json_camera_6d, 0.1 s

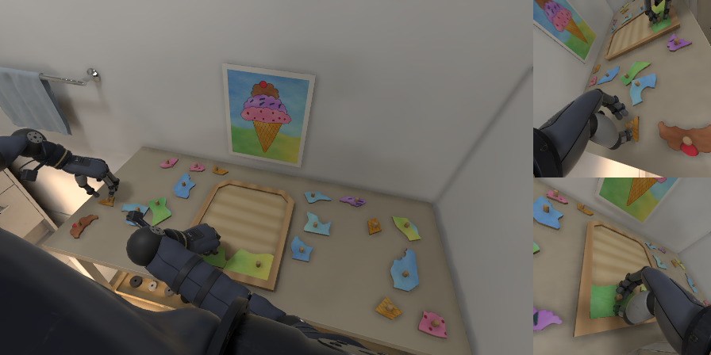R -169 195 700, -3 67 74, 68 -53 51, 17, tips 15 32 124, 24 67 125, 6 62 124, -10 41 57, -22 41 52. L -504 47 814, -3 73 69, -96 16 -21, 25, tips 15 -27 124, 23 -67 125, 6 -67 125, -10 -40 66, -21 -39 60. Base. Camera 656, 4 -73 -68
{"right": {"position": [-0.169, 0.195, 0.700], "rotation": [-0.737, -0.515, 0.437, 0.675, -0.534, 0.509], "gripper": 0.017, "thumb": [0.015, 0.032, 0.124], "index": [0.024, 0.067, 0.125], "middle": [0.006, 0.062, 0.124], "ring": [-0.010, 0.041, 0.057], "little": [-0.022, 0.041, 0.052]}, "left": {"position": [-0.504, 0.047, 0.814], "rotation": [0.263, 0.667, -0.697, -0.964, 0.160, -0.211], "gripper": 0.025, "thumb": [0.015, -0.027, 0.124], "index": [0.023, -0.067, 0.125], "middle": [0.006, -0.067, 0.125], "ring": [-0.010, -0.040, 0.066], "little": [-0.021, -0.039, 0.060]}, "base": [0.000, 0.000, 0.000]}

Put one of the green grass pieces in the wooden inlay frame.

{"right": {"position": [-0.169, 0.195, 0.700], "rotation": [-0.737, -0.515, 0.437, 0.675, -0.534, 0.509], "gripper": 0.026, "thumb": [0.015, 0.026, 0.125], "index": [0.024, 0.065, 0.125], "middle": [0.006, 0.067, 0.125], "ring": [-0.010, 0.040, 0.062], "little": [-0.021, 0.039, 0.056]}, "left": {"position": [-0.504, 0.047, 0.814], "rotation": [0.263, 0.667, -0.697, -0.964, 0.160, -0.211], "gripper": 0.025, "thumb": [0.015, -0.027, 0.124], "index": [0.023, -0.067, 0.125], "middle": [0.006, -0.067, 0.125], "ring": [-0.010, -0.040, 0.066], "little": [-0.021, -0.039, 0.060]}, "base": [0.000, 0.000, 0.000]}
